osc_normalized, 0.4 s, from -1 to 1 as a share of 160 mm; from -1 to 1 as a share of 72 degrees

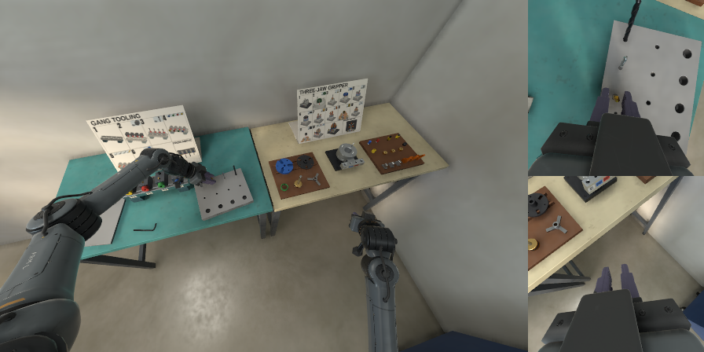R 531 -294 984, 61 -11 -79, -4 -99 11, 20. L 572 379 915, 30 -40 -87, -80 -61 0, 26. Base. Head 15 60. Camera 225 17 1675, 49 13 -86, 26 -97 0

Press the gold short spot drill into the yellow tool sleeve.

[0.000, 0.000, 0.000, 0.000, 0.000, 0.000, 0.57, 0.000, -0.005, -0.002, 0.000, 0.000, 0.000, 1.00, 0.000, 0.000, 0.000, 0.000, 0.000]
